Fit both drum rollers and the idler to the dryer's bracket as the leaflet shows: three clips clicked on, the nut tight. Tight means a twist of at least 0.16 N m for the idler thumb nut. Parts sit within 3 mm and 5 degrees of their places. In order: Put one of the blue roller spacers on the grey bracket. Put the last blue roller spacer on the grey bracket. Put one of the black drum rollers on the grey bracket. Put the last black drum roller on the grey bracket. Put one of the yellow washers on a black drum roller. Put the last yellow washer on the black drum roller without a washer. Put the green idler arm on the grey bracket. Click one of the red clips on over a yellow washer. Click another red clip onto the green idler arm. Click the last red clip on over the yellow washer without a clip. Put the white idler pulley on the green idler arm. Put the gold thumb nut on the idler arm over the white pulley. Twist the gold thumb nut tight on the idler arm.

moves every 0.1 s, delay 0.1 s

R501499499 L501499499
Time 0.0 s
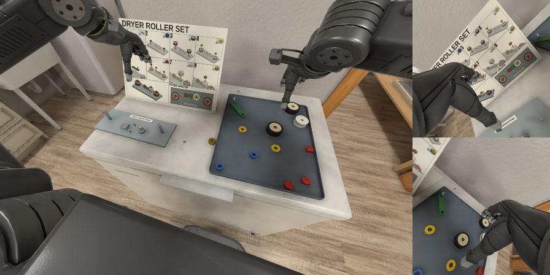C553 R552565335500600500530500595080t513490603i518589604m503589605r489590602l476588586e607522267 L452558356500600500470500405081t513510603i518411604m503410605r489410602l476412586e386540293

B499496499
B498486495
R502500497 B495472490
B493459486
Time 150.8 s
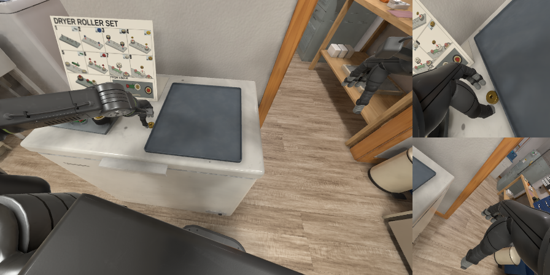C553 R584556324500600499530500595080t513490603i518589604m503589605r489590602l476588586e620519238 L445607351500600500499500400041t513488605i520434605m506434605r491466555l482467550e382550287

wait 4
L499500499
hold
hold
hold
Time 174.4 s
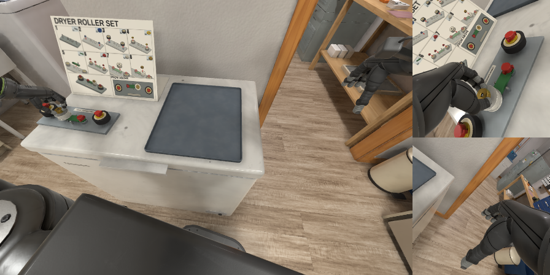C553 R584556324500600500530500595080t513490603i518589604m503589605r489590602l476588586e620519238 L361600357500600500436500423017t514474603i519446604m505443605r492467549l482466544e378551276

L501499499500499500500t500499500m500501500r500500501l500500501
L500499499500491500500t501500500i500499500m500499500r500501501l500501501
L500500498499470500500t501501500i500499500
L500499498499450500500t500501500i500498500m500498500
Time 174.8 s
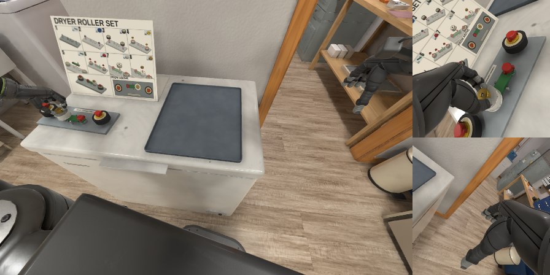C553 R584556324500600499530500595080t513490603i518589604m503589605r489590602l476588586e620519238 L361600357500600499441500420020t514476604i520445604m506441605r492467549l482466544e378550275

L501497498500437500500t500502500i500497500m500498500e492490457
L501495498502432501500t500503500i499496500m500497500
L502495500503431501500m500498500
L503496501503430501500m500499500
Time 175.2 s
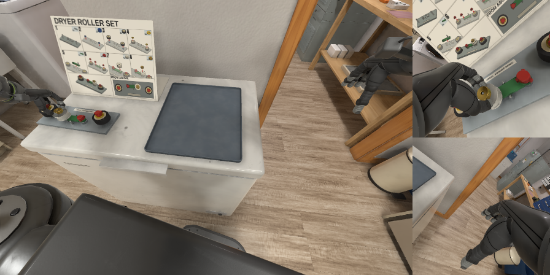C553 R584556324500600499530500595080t513490603i518589604m503589605r489590602l476588586e620519238 L360600357500600496505496400027t514478604i519440605m506438605r492467549l482467544e375548264

L502496501503429501500
L501496501503431501500t499499501i501501501m500503500r499499506l500500506
L500497500503450502500t499497501i501503501m500506500
L499498500i501504501
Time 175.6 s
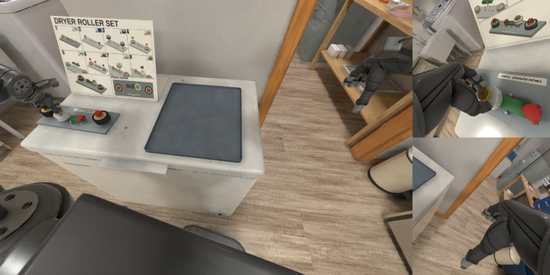C553 R584556324500600499530500595080t513490603i518589604m503589605r489590602l476588586e620519238 L361600357502600499572498431027t514479604i520440605m506439606r492467552l482467547e375545265

Lt499497500i500506500m500506500r500500502
Lt500496499i500503499m500503499
Lt501489496i499505498m499505497r500500498l501500498
Lt502482494i499507498m499507497
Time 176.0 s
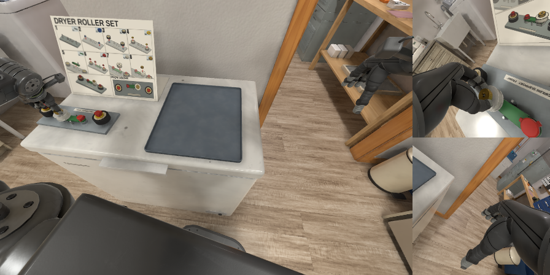C553 R584556324500600499530500595080t513490603i518589604m503589605r489590602l476588586e620519238 L361600357500600500582500443020t513476605i520445605m506443606r491466555l482467550e376546268

Lt501482494i499507498m499508497
Lt501488497i499504499m500506498r500500498l500500498
L500498499500513500500i499504499r500500498e498503493
L501499499500535500500r500500498l500500498
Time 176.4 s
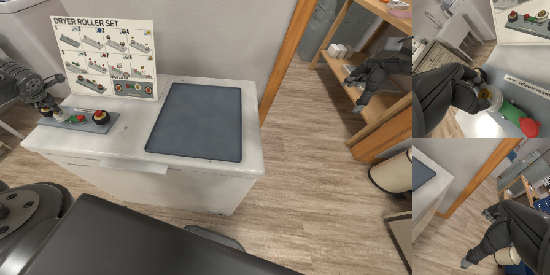C553 R584556324500600499530500595080t513490603i518589604m503589605r489590602l476588586e620519238 L361600357500600500582500443018t513475604i520445605m505444605r491466552l482467547e376546268

L501499499500554499500r500500498l501500498
L500500498500565499500t500486495i499506498m500507497r500500498
L499500498501569500500t499484495i499508498m500509497r500500498l500499498
L499500499502570500500t499484494i499509497r500499498
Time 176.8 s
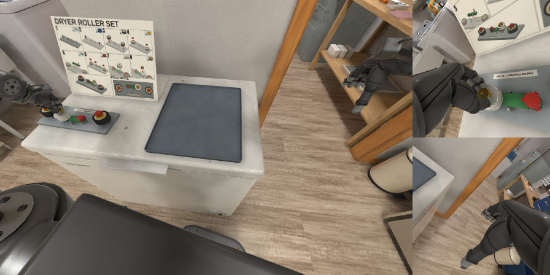C553 R584556324500600500530500595080t513490603i518589604m503589605r489590602l476588586e620519238 L361600357501600497538497408018t514474604i519444605m505443605r492466550l483467545e375546263

L499501500502570500500m500510497r500499498
L499501501503572499500l500499499
L500500501503565499500t500490497i500505499m500506498l500500499
L501499501503544499500t500498500i500501500m500501500r500500501l500500501
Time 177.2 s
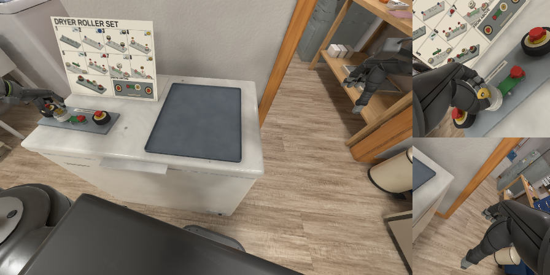C553 R584556324500600500530500595080t513490603i518589604m503589605r489590602l476588586e620519239 L360600357499600497462497407017t514474604i520446604m505444605r492465548l482465543e375549267

L501500501502514499500t499500500i500498500m500499500
L500500499500478500500t499500500i500498500m500497500l500500501
L500499498500451500500t499501499i500497500m500497500e491495462
L501496497501437500500t500502500i500497500m500497500
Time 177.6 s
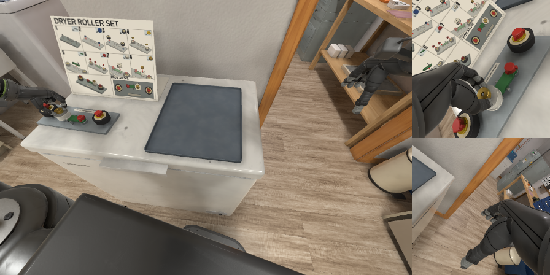C553 R584556324500600499530500595080t513490603i518589604m503589605r489590602l476588586e620519238 L360601357500600498453498412022t514476604i520443605m505441605r492465549l482465544e377550272

L502494498502432500500t500506500i499495500m500496500r500500502l500500501
L503495500503431500500i499495500r500502503
L503495501503430501500t499505500i500497500m500499500r500502503l501502503
L503496502503429501500i501500500r500501503
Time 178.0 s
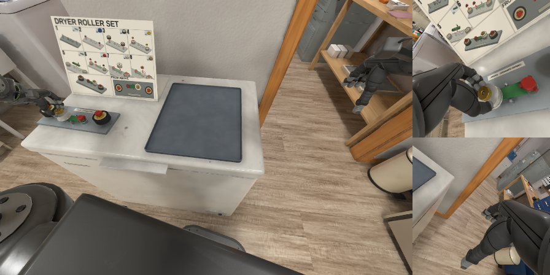C553 R584556324500600499530500595080t513490603i518589604m503589605r489590602l476588586e620519239 L361600357501600497526497403032t514481604i519437605m505437605r492467551l481466545e375546262

L501496501503433502500t499497500i501502500m500503500r500499504l501501504
L500497501502452502500t500495500i500508500m500504500l500500503
L499497500502474502500i500506500m500504500
L500498499501491501500t500497500m500504500
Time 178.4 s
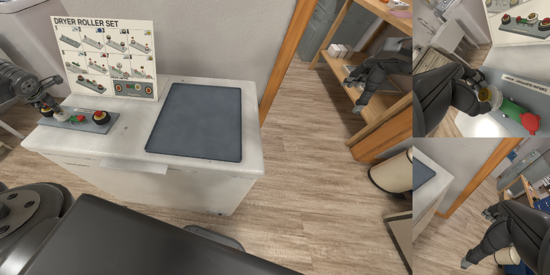C553 R584556324500600499530500595080t513490603i518589604m503589605r489590602l476588586e620519238 L361600357501600500579499439026t513479604i520442605m505441605r492466555l482467550e376545266

L500499498500505500500t500497500i500504500m500504500
L501500498499527500500t500499500i500501500m500502500e498499488
L501501499499548500500t500495499i499502500m500502499r500500499l500500499
L501501498500562500500t501487497i499505499m500505498r500500497l500500498
